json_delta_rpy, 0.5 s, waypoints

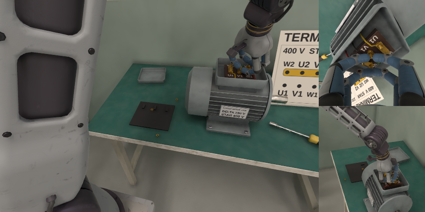R 820 -340 233, 37 -6 -93, 65 73 21, 5, tips 19 -11 130, 18 10 131, -18 6 130, -18 -6 130. Base. Camera 275 -214 535, 70 23 -68, 25 -96 -7

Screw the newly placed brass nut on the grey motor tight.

{"arm": {"position": {"x": -5.7, "y": -4.2, "z": 0.0}, "rotation": {"roll": 0.1, "pitch": 0.0, "yaw": -21.0}, "grip": 0.00, "thumb": {"thumb_x": 0.0, "thumb_y": 3.8, "thumb_z": -2.2}, "index": {"index_x": 0.0, "index_y": -6.0, "index_z": -3.2}, "middle": {"middle_x": 0.0, "middle_y": -3.7, "middle_z": -2.4}, "ring": {"ring_x": 0.0, "ring_y": 3.8, "ring_z": -1.8}}, "base": {"forward": 0.1, "left": 0.0, "turn_left": 0.0}}
